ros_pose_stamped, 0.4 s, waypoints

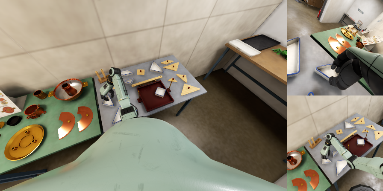R 550 301 902, 0 0 -100, -52 85 0, 24, tips 19 35 149, 31 78 150, 8 78 150, -13 48 79. Base. Camera 99 0 1646, 54 -1 -84, -1 -100 0
pose: {position: {x: 0.5505, y: 0.3013, z: 0.9023}, orientation: {x: 0.273, y: -0.962, z: 0.000, w: 0.001}}
gripper: {position: 0.0239}
thumb: {thumb_x: 0.0194, thumb_y: 0.0347, thumb_z: 0.1486}
index: {index_x: 0.0306, index_y: 0.0779, index_z: 0.1503}
middle: {middle_x: 0.0080, middle_y: 0.0775, middle_z: 0.1497}
ring: {ring_x: -0.0135, ring_y: 0.0484, ring_z: 0.0795}
base: {forward: 0.0000, left: 0.0000, turn_left: 0.000}

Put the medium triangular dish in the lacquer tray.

pose: {position: {x: 0.5496, y: 0.3034, z: 0.8474}, orientation: {x: 0.272, y: -0.962, z: -0.001, w: 0.001}}
gripper: {position: 0.0243}
thumb: {thumb_x: 0.0196, thumb_y: 0.0349, thumb_z: 0.1487}
index: {index_x: 0.0306, index_y: 0.0781, index_z: 0.1503}
middle: {middle_x: 0.0080, middle_y: 0.0779, middle_z: 0.1502}
ring: {ring_x: -0.0135, ring_y: 0.0484, ring_z: 0.0794}
